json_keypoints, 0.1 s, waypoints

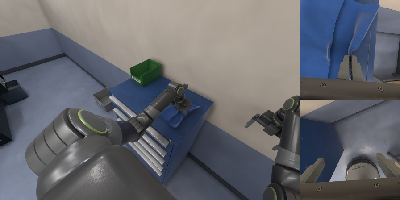R 657 -102 1112, 10 2 -99, -27 -96 -5, 110. L 621 251 1016, 30 -27 -92, -2 -96 28, 3. Camera 117 58 1607, 51 50 -70, 70 -72 0
{"right": {"points": [644.8, -104.8, 1230.9, 674.7, -39.6, 1114.7, 639.6, -164.6, 1108.3]}, "left": {"points": [585.5, 283.2, 1125.7, 620.8, 239.4, 1019.0, 621.3, 261.8, 1012.6]}}

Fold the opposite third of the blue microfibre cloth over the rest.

{"right": {"points": [645.2, -104.6, 1230.6, 675.0, -39.5, 1114.5, 639.8, -164.5, 1108.1]}, "left": {"points": [586.7, 343.9, 1119.9, 623.8, 282.3, 1023.3, 623.7, 300.1, 1014.0]}}
